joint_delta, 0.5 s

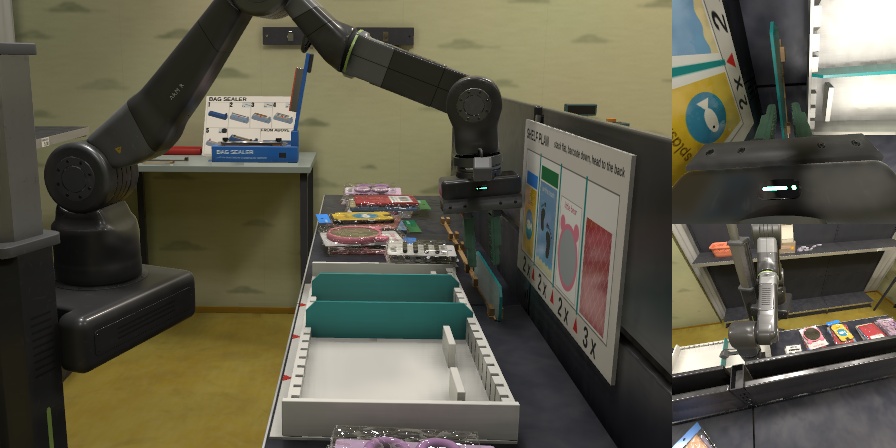R joints 78 52 58 1 64 -100, 135 -654 64, 4 -9 -99, -37 92 -10, 22. Torso joints 479. Base. Camera -909 -870 342, 90 39 -22, 40 -92 0

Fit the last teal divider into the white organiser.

R499508503500489501500 B500500500
